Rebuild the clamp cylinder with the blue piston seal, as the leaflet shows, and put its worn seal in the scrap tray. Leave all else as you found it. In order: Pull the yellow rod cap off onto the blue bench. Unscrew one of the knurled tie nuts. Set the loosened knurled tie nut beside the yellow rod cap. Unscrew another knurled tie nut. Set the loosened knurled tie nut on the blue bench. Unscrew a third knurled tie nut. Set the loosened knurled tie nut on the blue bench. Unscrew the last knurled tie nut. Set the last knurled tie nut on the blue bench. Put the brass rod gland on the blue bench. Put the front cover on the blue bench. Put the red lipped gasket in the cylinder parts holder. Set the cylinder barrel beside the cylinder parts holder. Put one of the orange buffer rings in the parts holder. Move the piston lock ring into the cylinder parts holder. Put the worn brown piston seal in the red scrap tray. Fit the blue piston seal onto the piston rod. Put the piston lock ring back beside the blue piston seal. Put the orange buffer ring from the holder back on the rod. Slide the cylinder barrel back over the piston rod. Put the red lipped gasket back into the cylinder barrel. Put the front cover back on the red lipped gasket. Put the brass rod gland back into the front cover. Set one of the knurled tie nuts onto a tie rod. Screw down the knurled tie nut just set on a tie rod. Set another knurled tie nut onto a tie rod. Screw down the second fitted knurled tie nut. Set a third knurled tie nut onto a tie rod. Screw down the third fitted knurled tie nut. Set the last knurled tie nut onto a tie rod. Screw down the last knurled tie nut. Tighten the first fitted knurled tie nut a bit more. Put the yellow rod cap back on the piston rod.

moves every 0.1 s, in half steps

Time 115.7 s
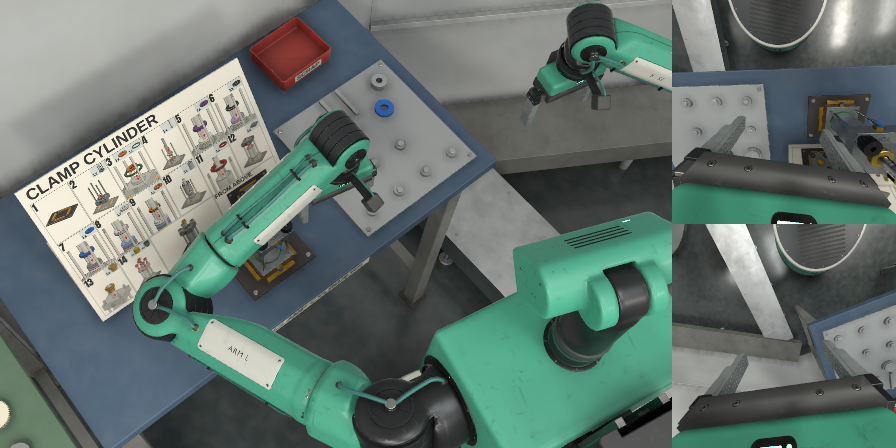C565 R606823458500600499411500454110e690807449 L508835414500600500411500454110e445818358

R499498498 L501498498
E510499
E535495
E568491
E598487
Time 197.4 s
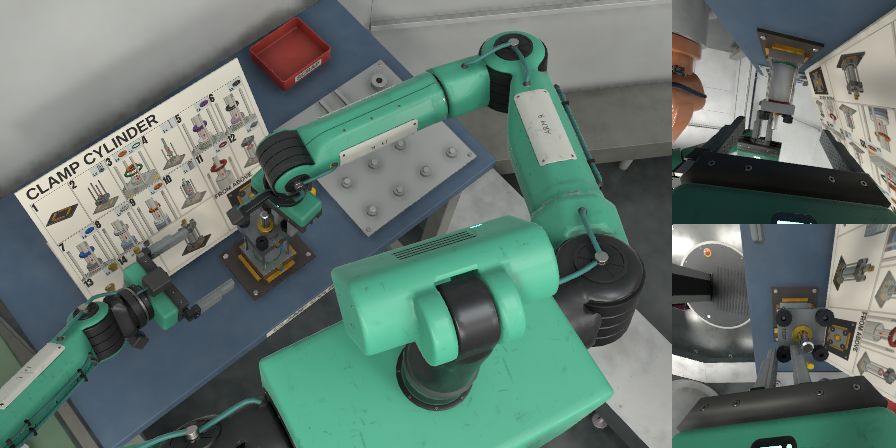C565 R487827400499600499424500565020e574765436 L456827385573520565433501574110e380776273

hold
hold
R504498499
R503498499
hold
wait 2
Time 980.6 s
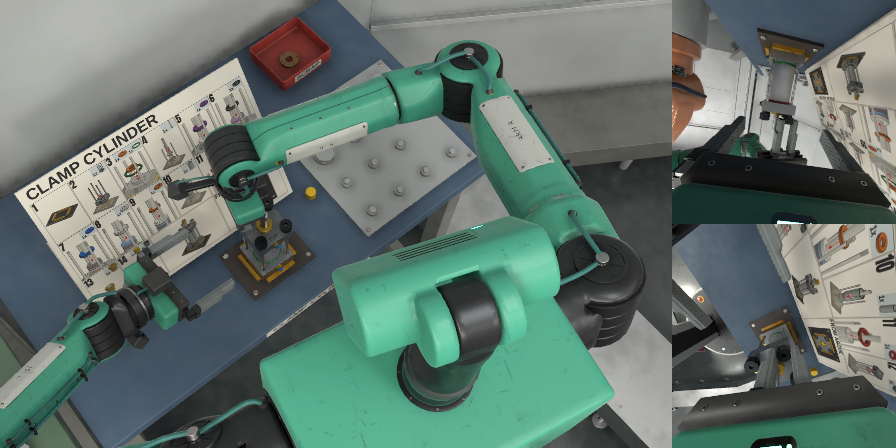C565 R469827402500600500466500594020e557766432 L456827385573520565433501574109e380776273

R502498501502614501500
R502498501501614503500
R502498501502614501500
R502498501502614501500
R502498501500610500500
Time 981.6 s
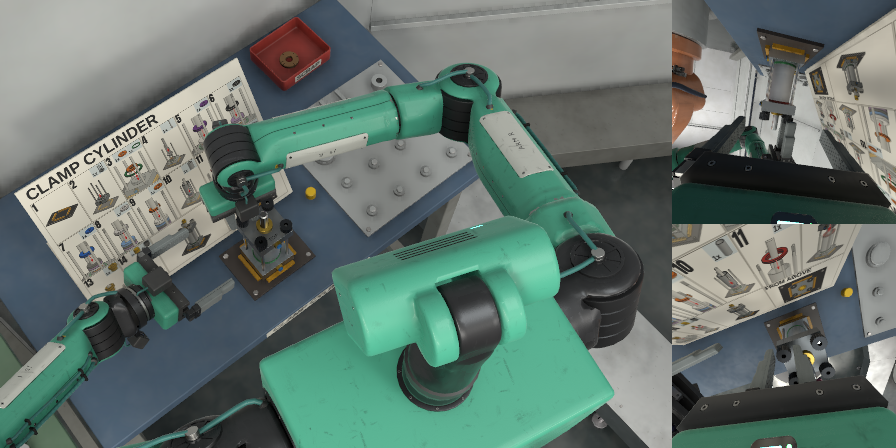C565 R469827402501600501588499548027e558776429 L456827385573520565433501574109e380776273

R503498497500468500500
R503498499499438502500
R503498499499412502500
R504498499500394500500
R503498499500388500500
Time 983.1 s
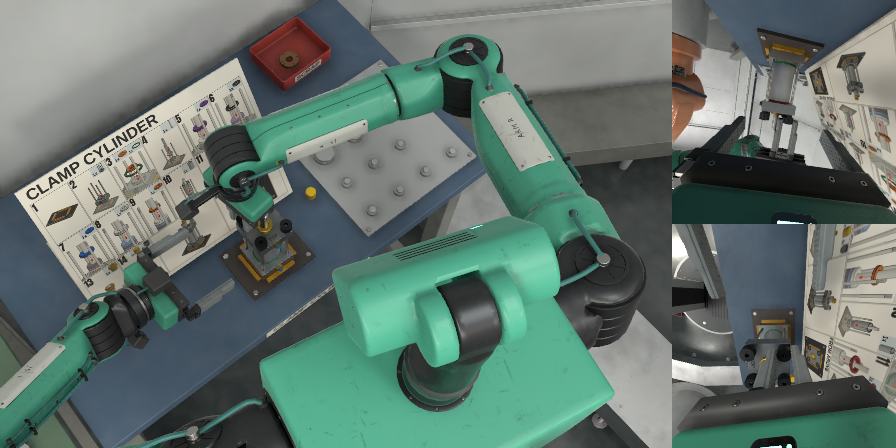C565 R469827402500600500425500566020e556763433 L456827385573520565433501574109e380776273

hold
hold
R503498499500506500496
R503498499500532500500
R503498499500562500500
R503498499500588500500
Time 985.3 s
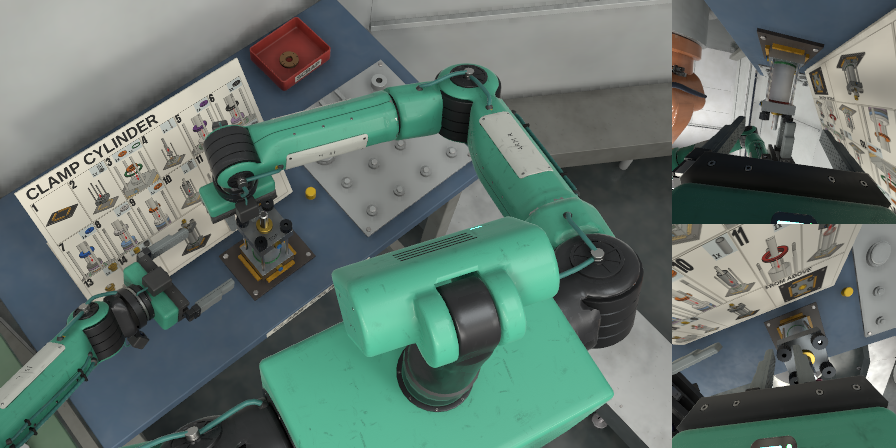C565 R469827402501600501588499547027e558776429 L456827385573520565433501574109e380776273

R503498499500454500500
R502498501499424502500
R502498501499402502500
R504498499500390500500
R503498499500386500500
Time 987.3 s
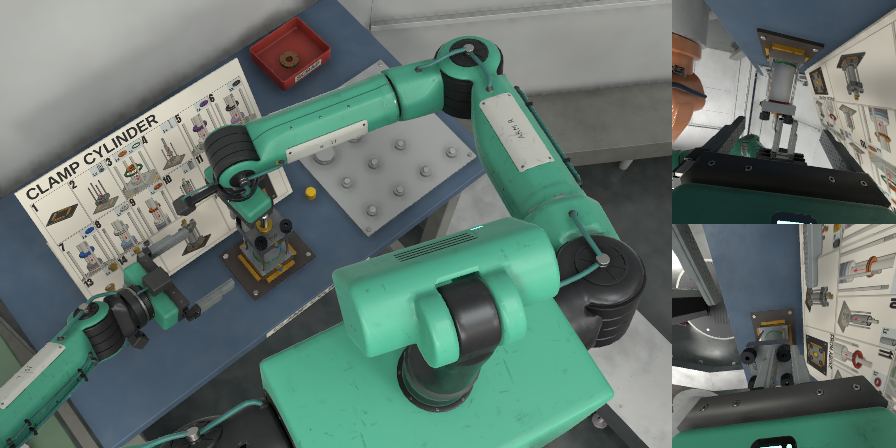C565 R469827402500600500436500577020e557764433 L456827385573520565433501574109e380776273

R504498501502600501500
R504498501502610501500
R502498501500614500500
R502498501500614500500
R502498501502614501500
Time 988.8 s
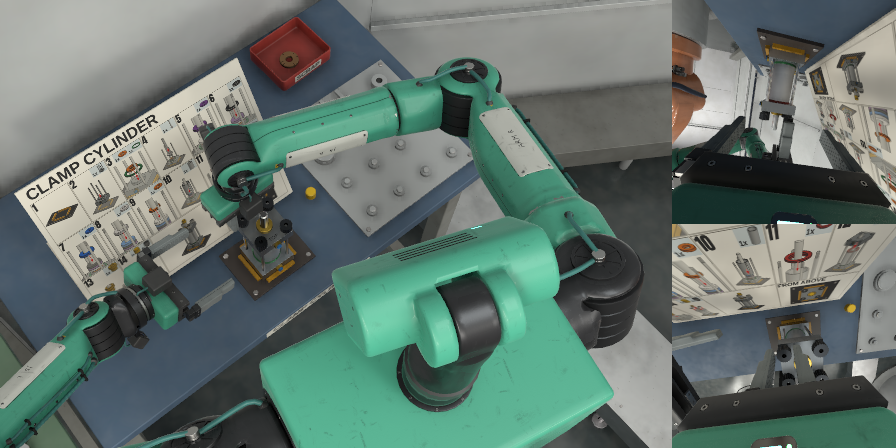C565 R469827402500600501570499572027e557773430 L456827385573520565433501574109e380776273

R503498499498390499500
R503498499498386499500
R503498499499386502500
R503498497499386502500
R503498499500388500500
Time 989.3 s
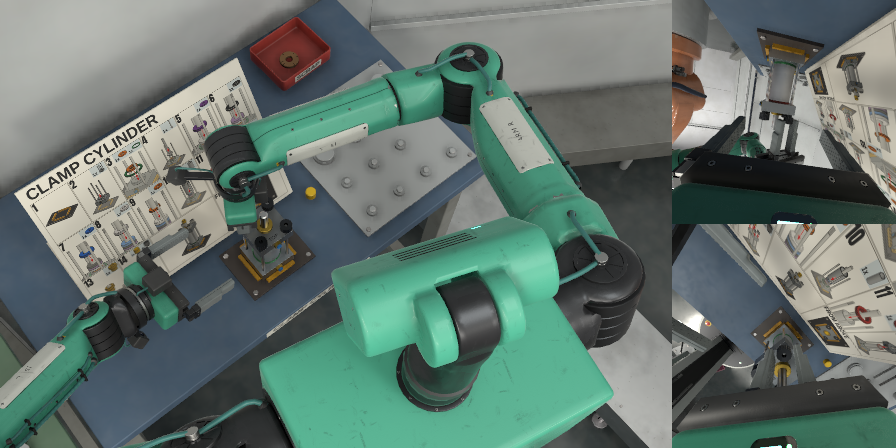C565 R469827402499600500475500597027e557766432 L456827385573520565433501574109e380776273

R503498499500390500500
R503498499500416500500
R503498499500460500500
hold
hold
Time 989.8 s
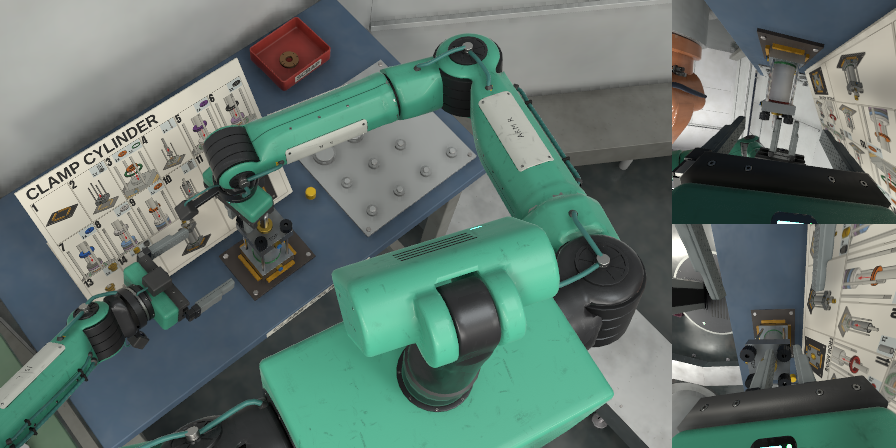C565 R469827401500600500425500567027e556763433 L456827385573520565433501574109e380776273

R503500499500500500490
hold
hold
hold
R503498499500516500496
R503498499500546500500
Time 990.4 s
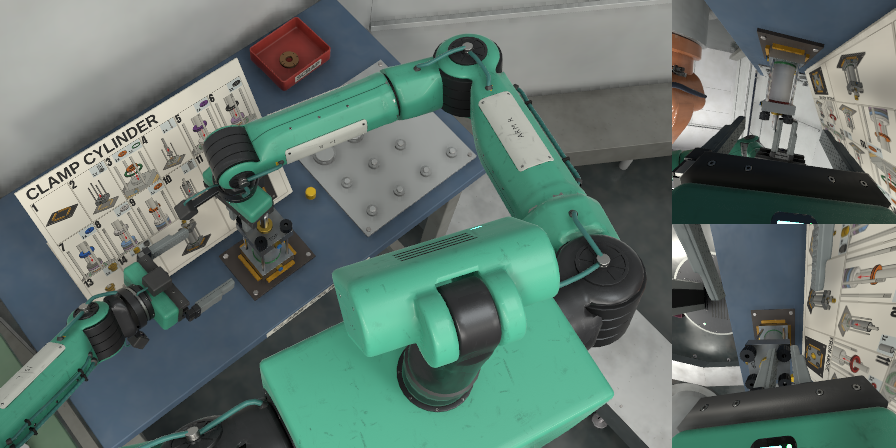C565 R469827401500600500428500570020e556763433 L456827385573520565433501574109e380776273

R502498501500576500500
R502498501499600502500
R504498501499610502500
R504498499500614500500
R504498499500614500500
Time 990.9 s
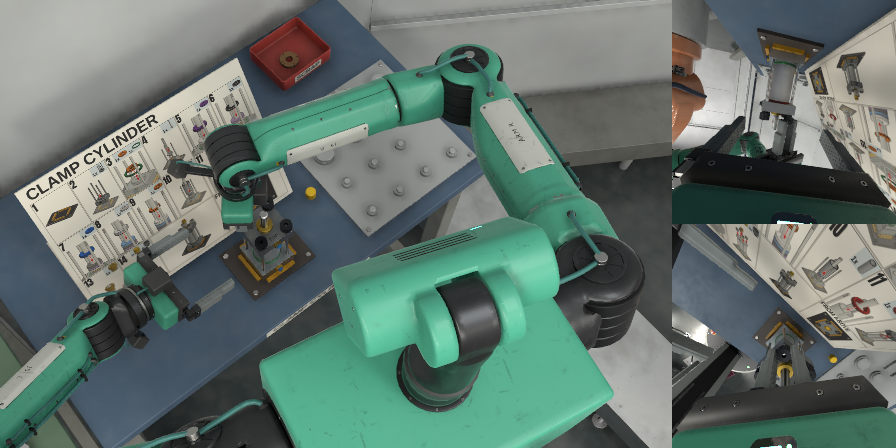C565 R469827402499600500508500600020e557768432 L456827385573520565433501574109e380776273

R504498499500614500500
R504498499500612500500
R504498499501608498500
R505498497501584498500
R505498497500542500500
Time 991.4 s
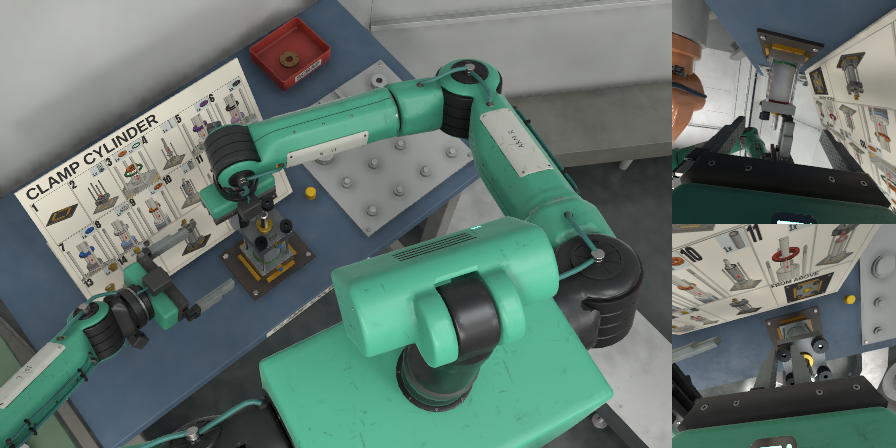C565 R469827402500600501586499551020e558775430 L456827385573520565433501574109e380776273

hold
R503498499500500500500
hold
hold
R505498497500500500515
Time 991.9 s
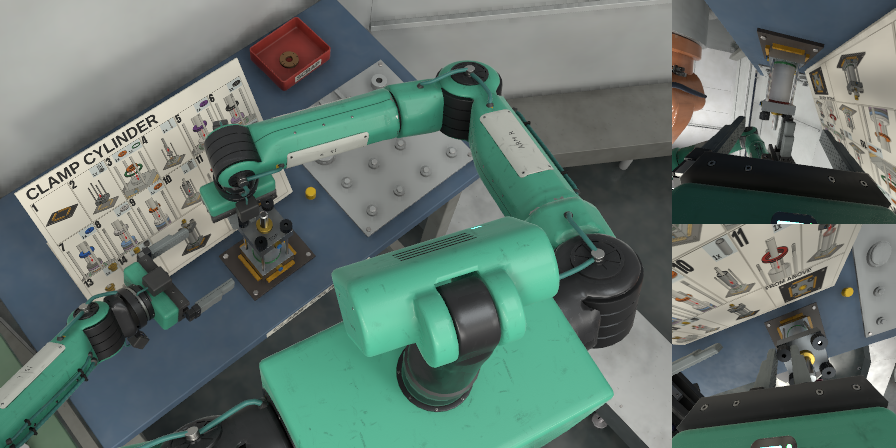C565 R469827402500600501588500547024e558775430 L456827385573520565433501574109e380776273

R505498497500500500507
R503498499
hold
R503498499500482500500
R503498499500452500500
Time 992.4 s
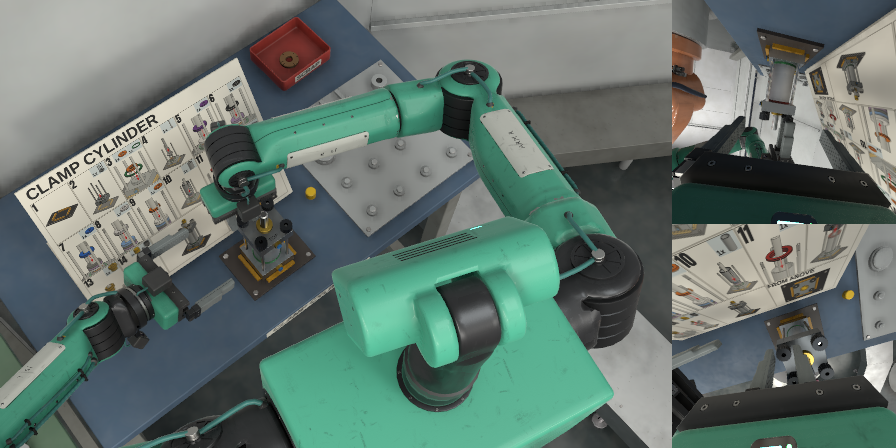C565 R469827402500600501584499555027e558775430 L456827385573520565433501574109e380776273

R503498499500424500500
R503498499500402500500
R503498499499390502500
R502498501500386500500
R502498501500386500500
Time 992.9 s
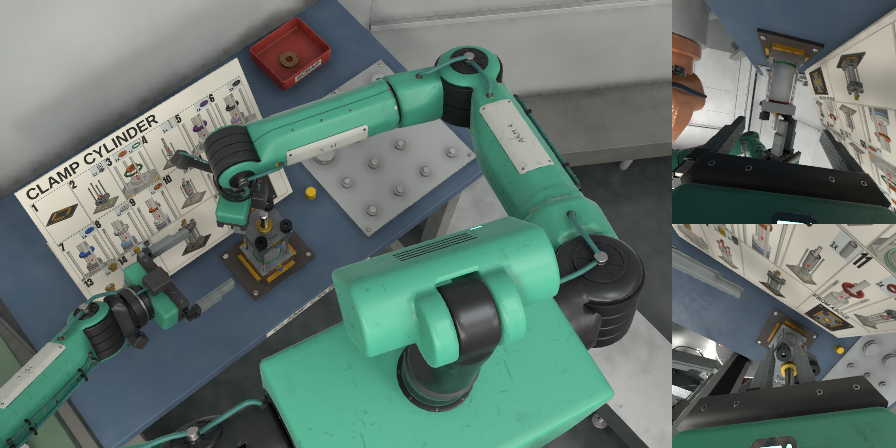C565 R469827402500600501505499600027e557769432 L456827385573520565433501574109e380776273

R503498499500386500500
R503498499499388502500
R503498499498390499500
R503500499498416499500
R501498498500460500500
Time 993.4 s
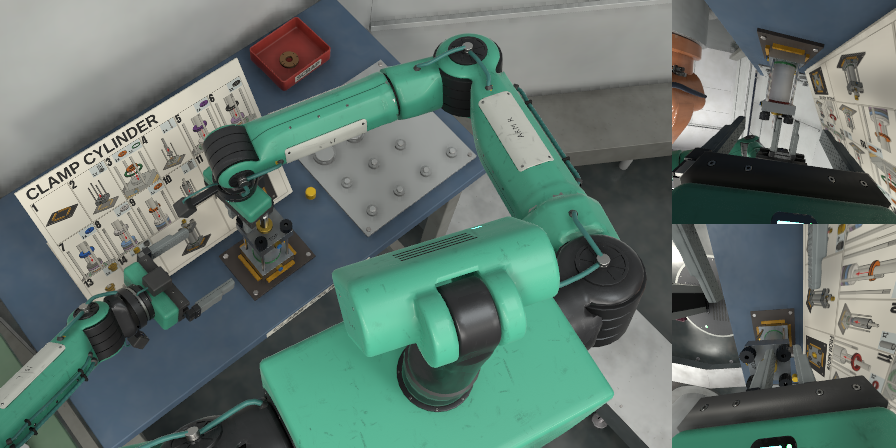C565 R469827402500600500426500567027e556763433 L456827385573520565433501574109e380776273

hold
hold
R504498499500500500490
hold
hold
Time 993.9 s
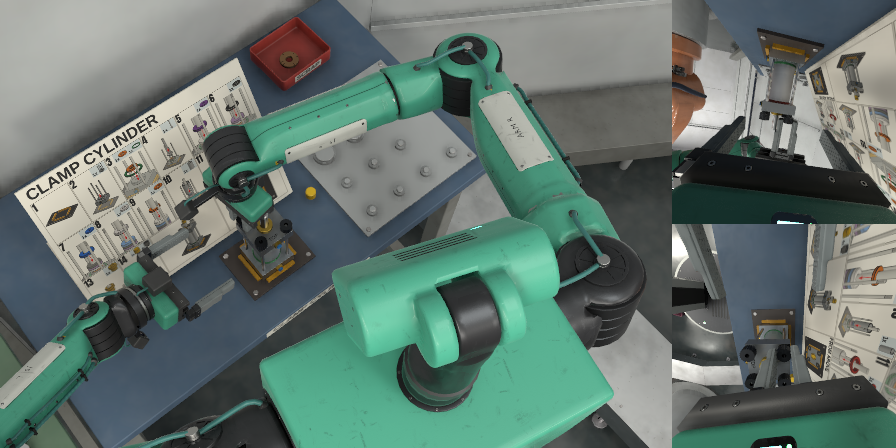C565 R469827401500600500425500566020e556763433 L456827385573520565433501574109e380776273

hold
R503500499499516502500
R503500499499546502496
R503500499500578500500
R503498499500600500500
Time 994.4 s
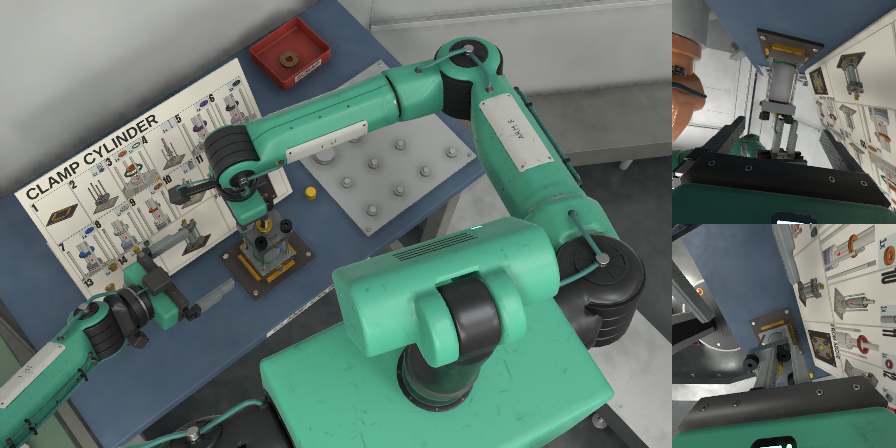C565 R469827402500600500457500590020e556765433 L456827385573520565433501574109e380776273

R503498499500610500500
R504498499502614501500e503532492
R503500499502614501500
R503500499500616500500
R503500499500612500500
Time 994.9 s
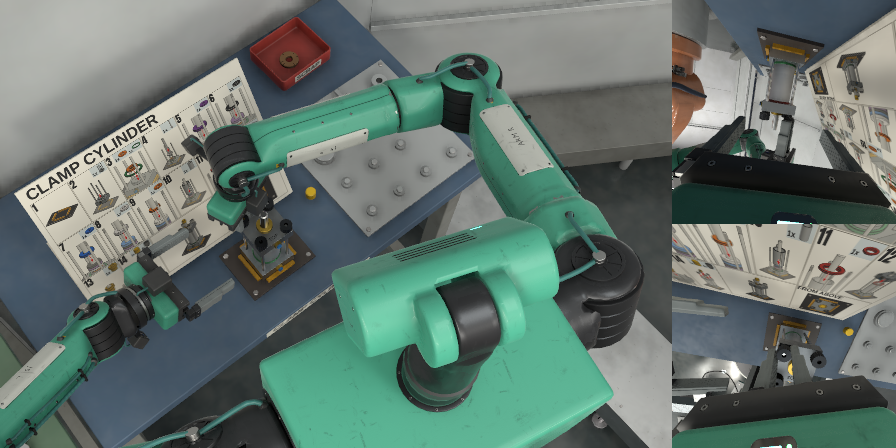C565 R469827402500600501556499583020e557772431 L456827385573520565433501574109e380776273

R503500499500608500500
R501498498500584500515
R501498498500542500507
hold
hold
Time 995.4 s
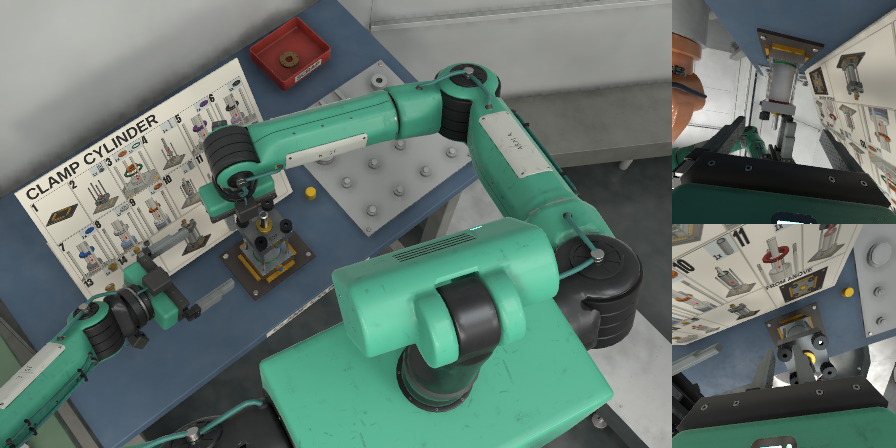C565 R469827402500600501588499547027e557776430 L456827385573520565433501574109e380776273

R504498499500482500500
R504498499500454500500
R504498499500424500500
R503498499500402500500
R503498499500390500500
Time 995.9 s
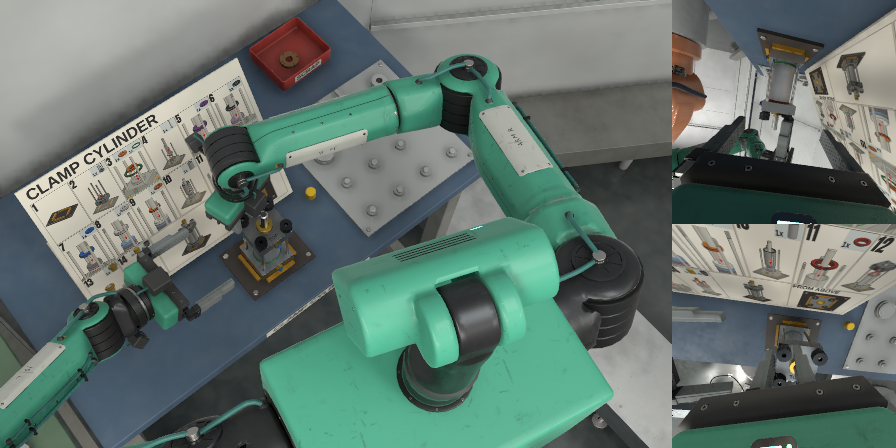C565 R469827402500600501546499589027e557772431 L456827385573520565433501574109e380776273

R502498501499386502500
R504498501499386502500
R504498499498384499500
R505498497500388500500
R503498499500392500500
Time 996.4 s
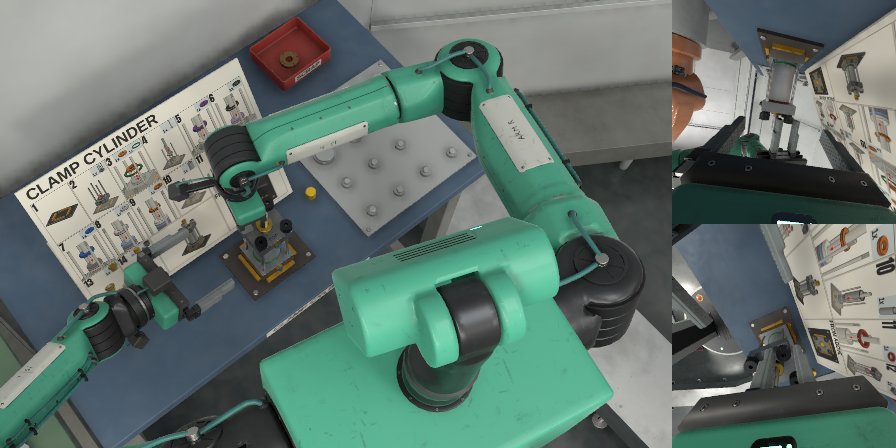C565 R469827402499600500447499585027e557765433 L456827385573520565433501574109e380776273

R503498499500416500500
R503496499500458500500
hold
hold
R502500501500500500490
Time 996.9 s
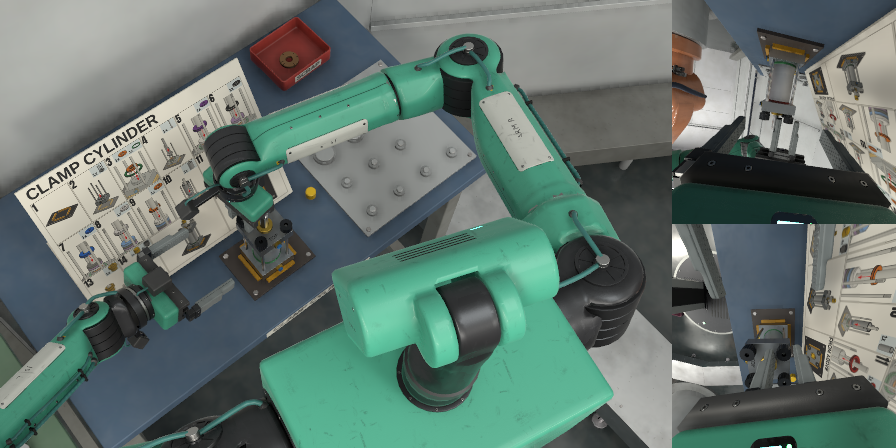C565 R469826402500600500425500567027e556763433 L456827385573520565433501574109e380776273

hold
R503498499
hold
R503498499500518500500
R503498499500546500496
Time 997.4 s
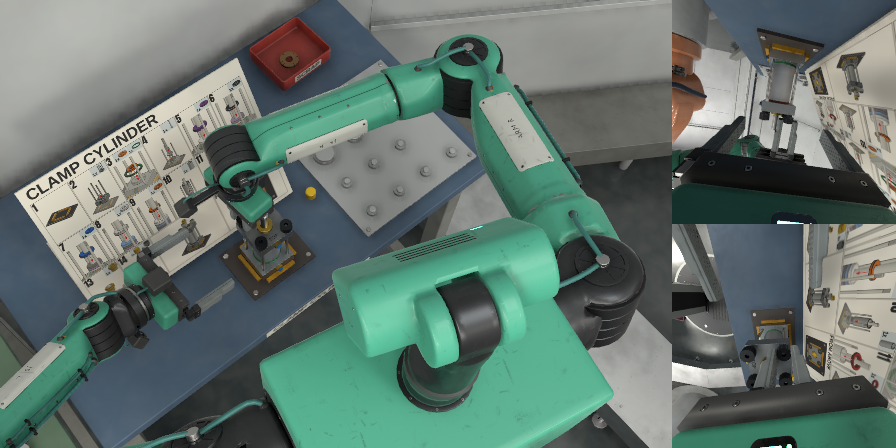C565 R469827402500600500432500573020e556764433 L456827385573520565433501574109e380776273

R501498498499576502500
R503498499499598502500
R503498499500612500500
R503498499500616500500
R501498498502614501500
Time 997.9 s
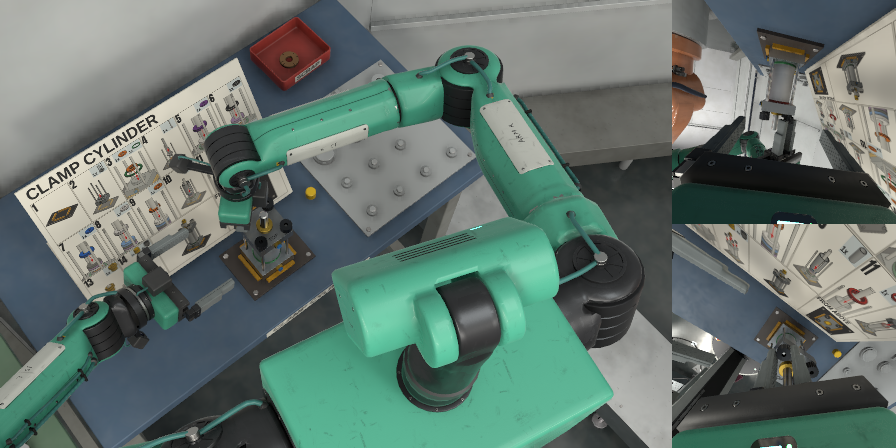C565 R469827402500600500518500598020e557769432 L456827385573520565433501574109e380776273

R502498501502614501500
R502498501500612500500
R502498501500608500500
R502498501502584501500
R502498501502542501500
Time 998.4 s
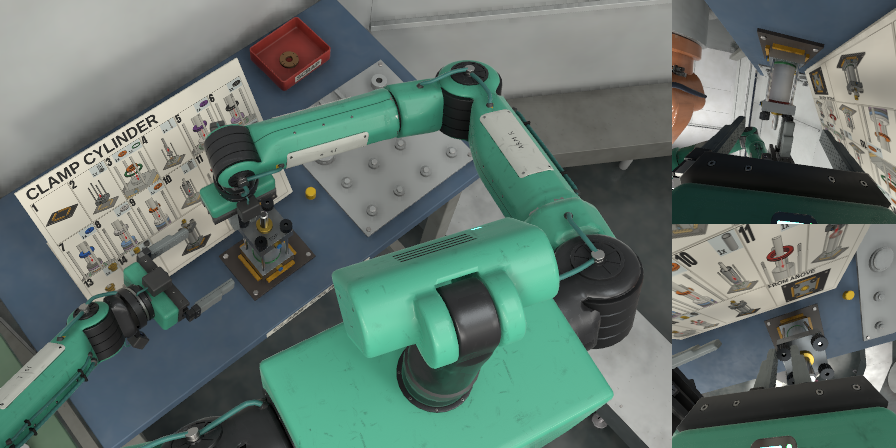C565 R469827402500600501587499549020e558775430 L456827385573520565433501574109e380776273

hold
hold
R502498501500500500515
R502498501500500500507
hold
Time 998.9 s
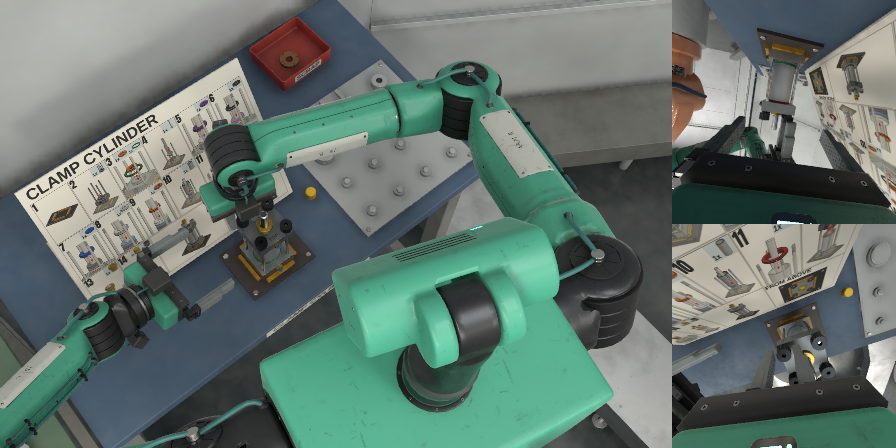C565 R469827402501600501588499547027e558775430 L456827385573520565433501574109e380776273

hold
R503498497500494500500
R503498497500470500500
R503498497500438500500
R503500499500410500500
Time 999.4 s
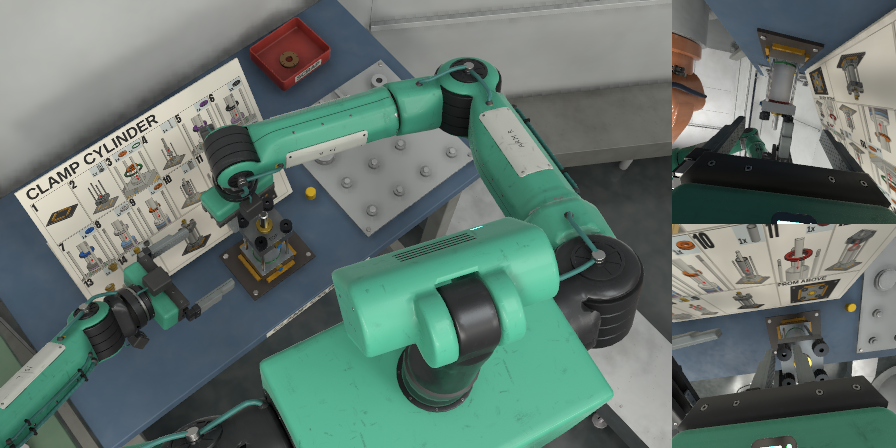C565 R469827402501600501570499572027e557774430 L456827385573520565433501574109e380776273

R504500499499394502500
R504500499499388502500
R504500499500386500500
R502498501500386500500
R501496498500386500500
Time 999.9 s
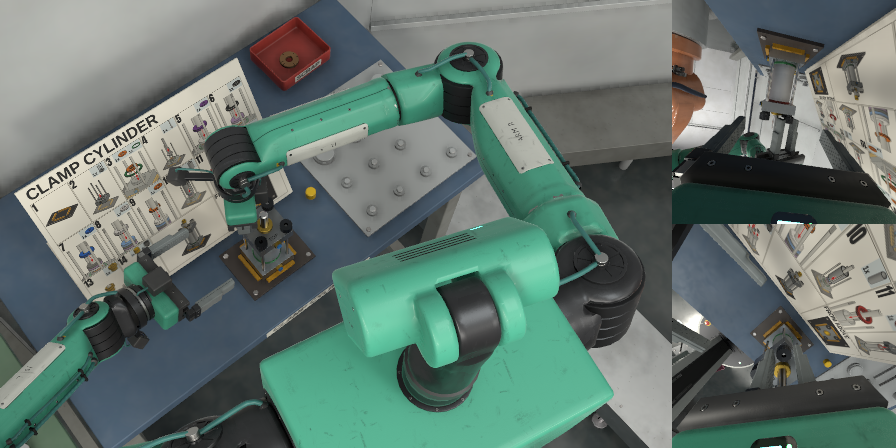C565 R469827402500600500475499597027e557767432 L456827385573520565433501574109e380776273

R503496499500390500500
R503496497498400499500
R503498499498438499500
R503498499500476500500
hold
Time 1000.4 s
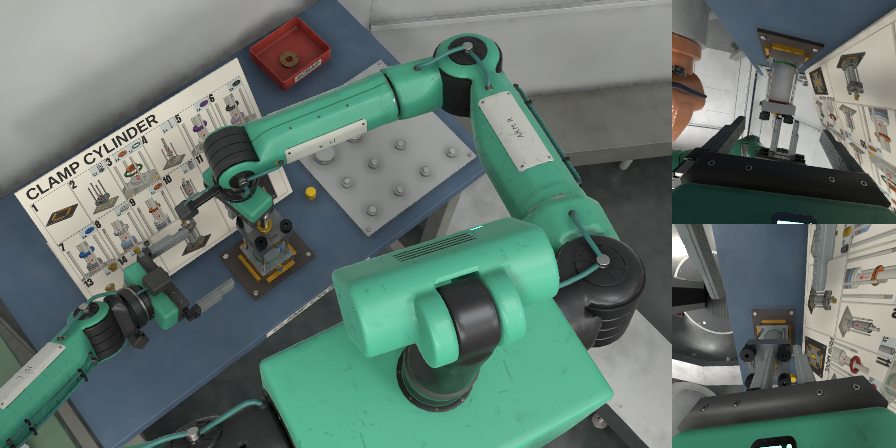C565 R469827401500600500425500566027e556763433 L456827385573520565433501574109e380776273

R503498499499500502490
hold
hold
hold
R504498499500506500496
R503498499500532500500
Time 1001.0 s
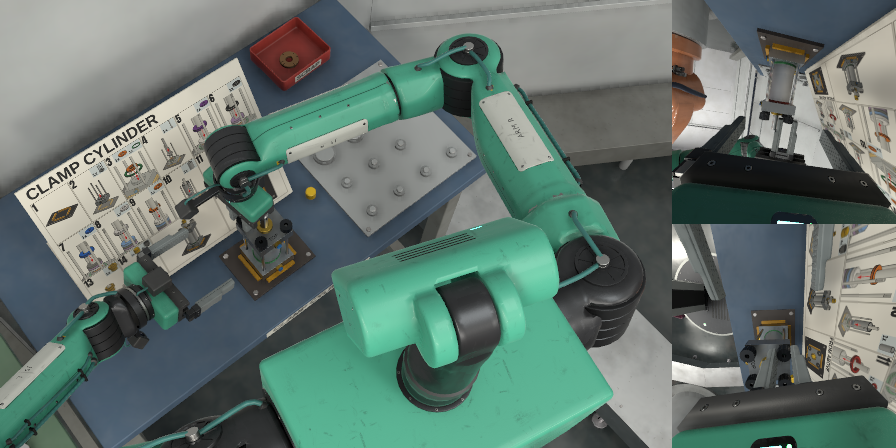C565 R469827401499600500428500569020e556763433 L456827385573520565433501574109e380776273

R503498499500562500500
R503498499500588500500
R503498499500606500500
R504498499500614500500
R504498499500614500500
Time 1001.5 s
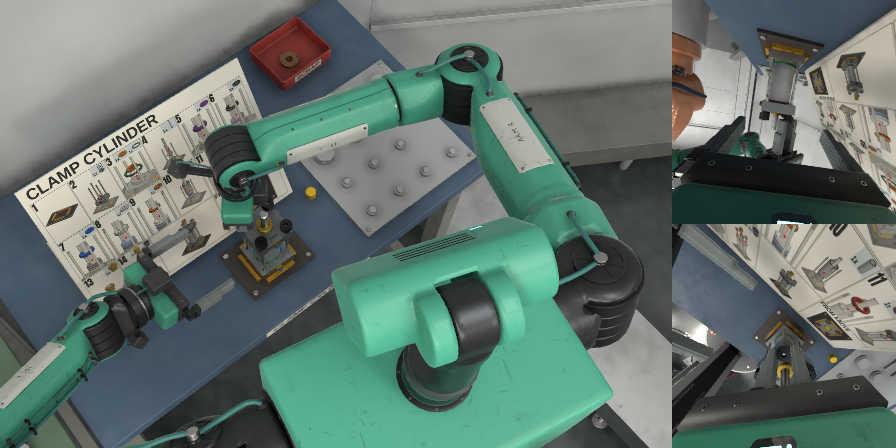C565 R469827402499600500507500600020e557768432 L456827385573520565433501574109e380776273

R504498499500614500500
R503498499500610500500
R503498499500472500500
hold
hold
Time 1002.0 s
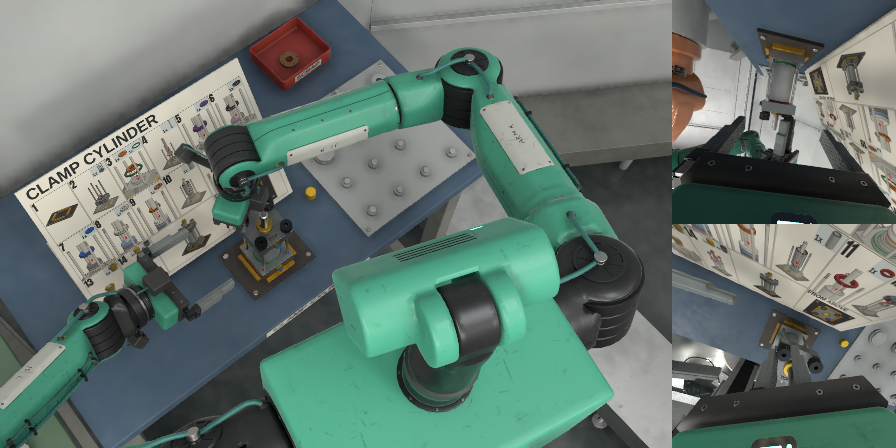C565 R469827402500600500526500597020e557769432 L456827385573520565433501574109e380776273

hold
hold
R503498499500500500515
R503498499500500500507
hold
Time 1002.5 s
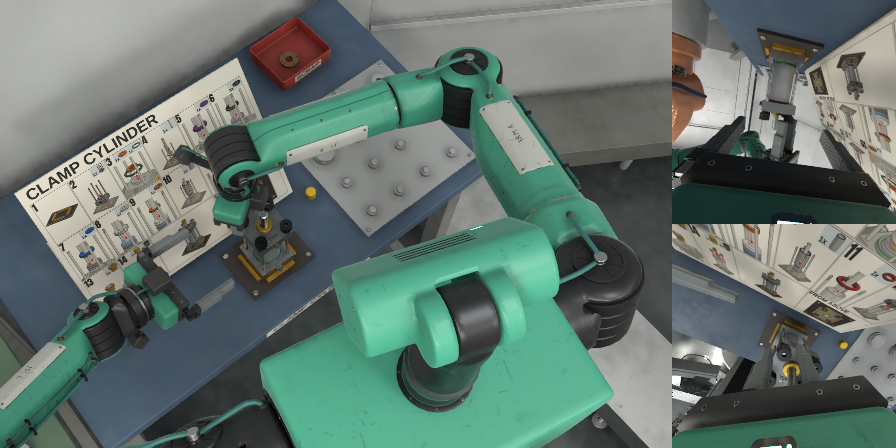C565 R469827402500600500526500597027e557769432 L456827385573520565433501574109e380776273

hold
R503498499499488502500
R504500499499456502500
R504500499500426500500
R503498499502412501500
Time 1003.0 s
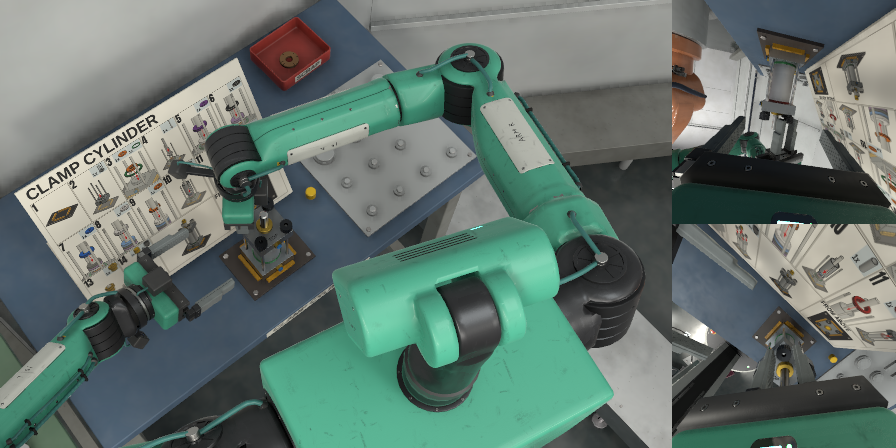C565 R469827402499600500489500599027e557768432 L456827385573520565433501574109e380776273

R503496499502410501500
R503496499500408500500
R503498499498420499500
R502498501500454500500
hold
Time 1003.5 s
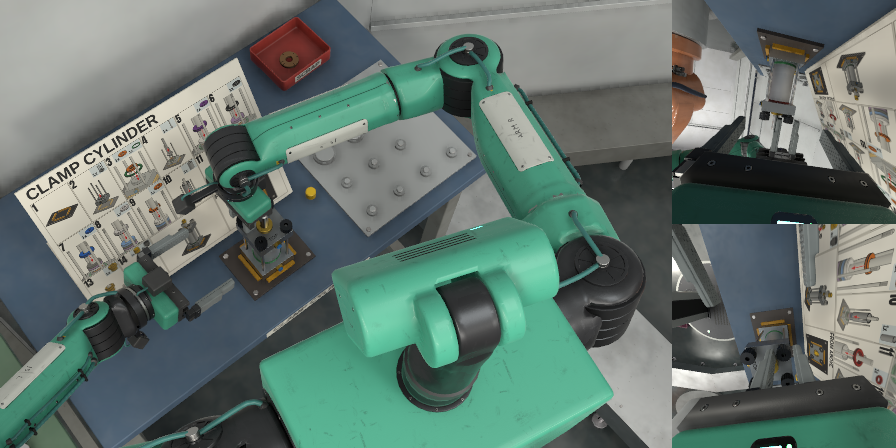C565 R469827402499600500433500574027e556763433 L456827385573520565433501574109e380776273

R503498499499498502500
hold
hold
R504498499500500500484
hold
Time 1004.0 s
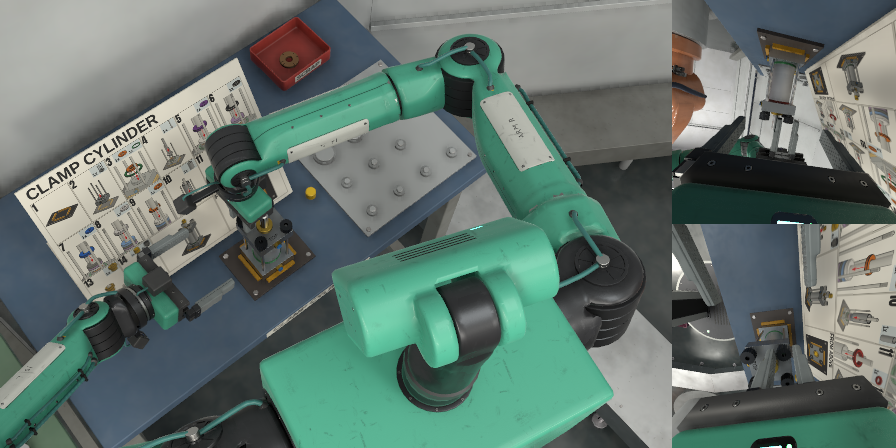C565 R469827402499600499432500574020e557763433 L456827385573520565433501574109e380776273

R503498499
hold
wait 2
R503498499500508500500
R503498499500516500500
R503498499500520500500
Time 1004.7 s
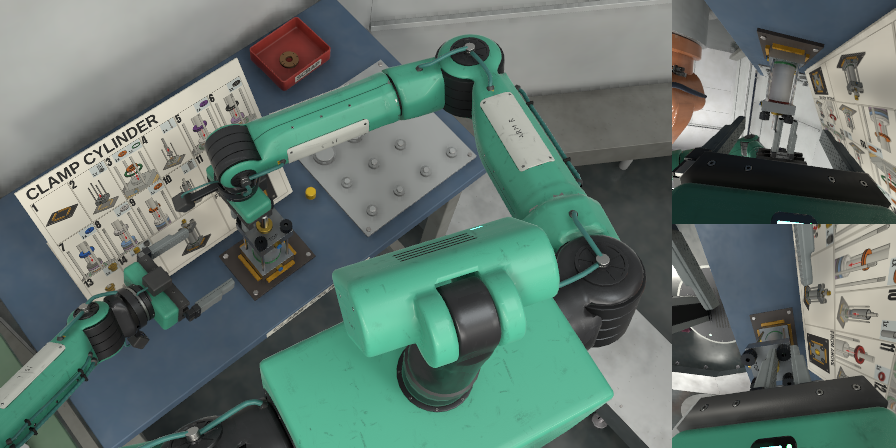C565 R469827402499600500438500578020e557764433 L456827385573520565433501574109e380776273

R503498499500520500500
R503498499500520500500
R503498499500520500500
R503498499500514500500
R503498499500510500500
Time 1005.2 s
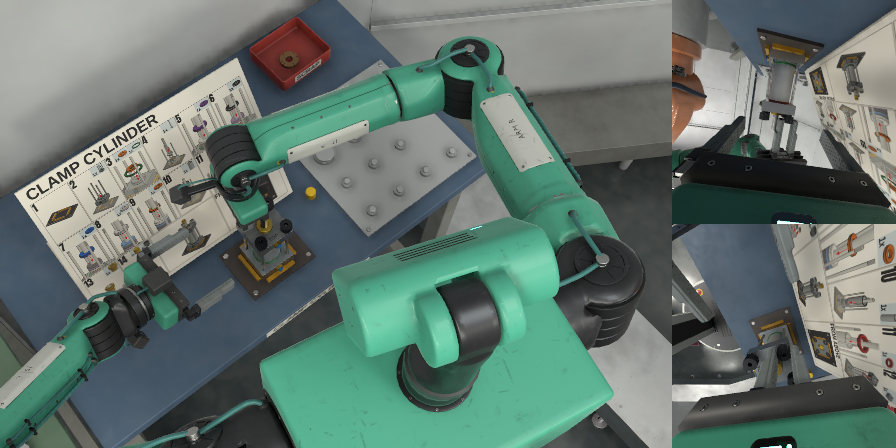C565 R469827402499600500450500587020e557765433 L456827385573520565433501574109e380776273

R503498499500508500500
R503498499500508500500
R503498499500508500500
R503498499500506500500
R503498499500506500500
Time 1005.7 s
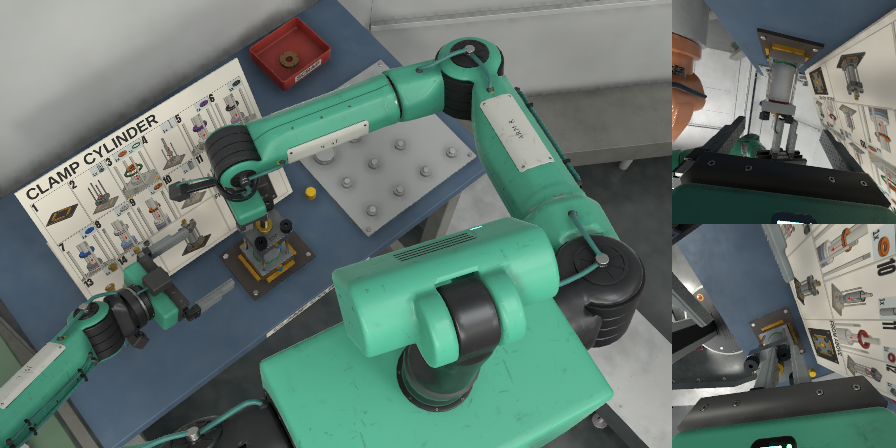C565 R469827402499600500455500589020e557765433 L456827385573520565433501574109e380776273

R503498499500508500500
R503498499500508500500
R503498499500508500500
R503500499500508500500
R503500499500508500500
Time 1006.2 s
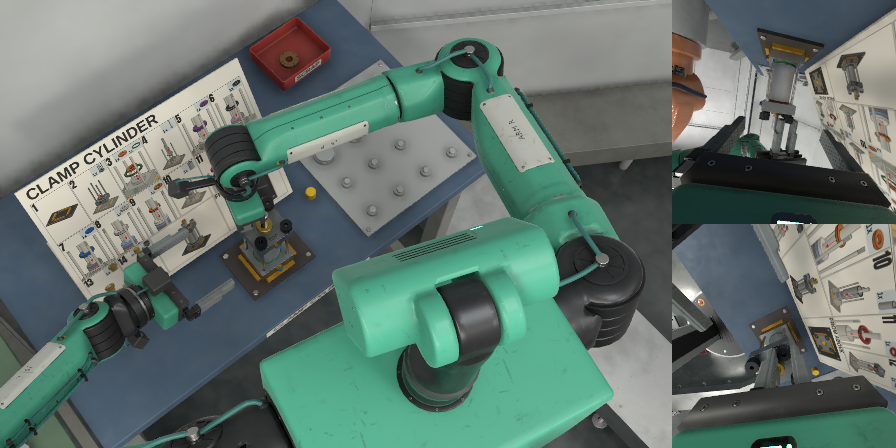C565 R469827402499600500460500592020e557765433 L456827385573520565433501574109e380776273

R503500499500508500500
R503500499500508500500
R503500499500508500500
R503500499500506500500
R503498499499506502500
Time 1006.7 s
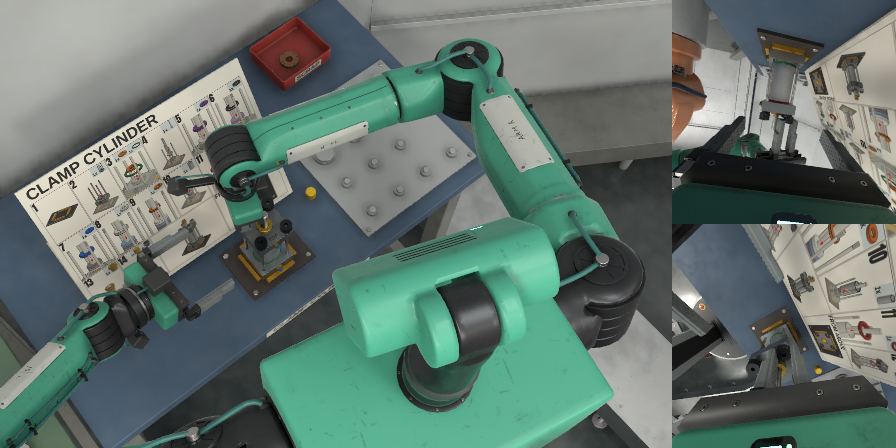C565 R469827402500600500465500594020e557765433 L456827385573520565433501574109e380776273

R503498499499508502500
R503498499500508500500
R503498499500508500500
R503498499500508500500
R502498501500508500500
